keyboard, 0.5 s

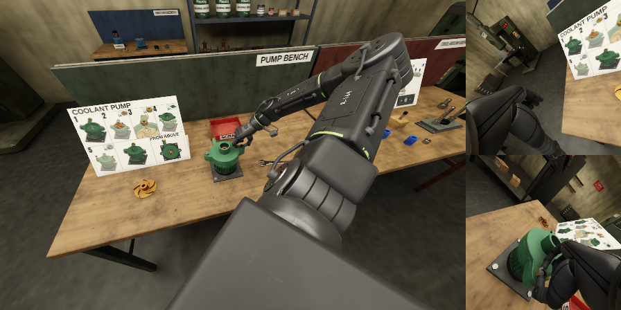R 35 478 482, -9 99 6, -98 -7 -21, 6, tips 15 26 90, 17 50 91, 5 37 53, -8 35 47, -18 35 43. L -477 293 121, 0 100 0, 83 0 -56, 81, tips 13 10 103, 18 -89 104, 3 -90 105, -11 -90 102, -24 -88 86. Base. Head -56 48. Camera 598, 0 74 67, 100 0 0

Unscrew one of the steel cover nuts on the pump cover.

R> a1 s3 i4 q41 j3 x6
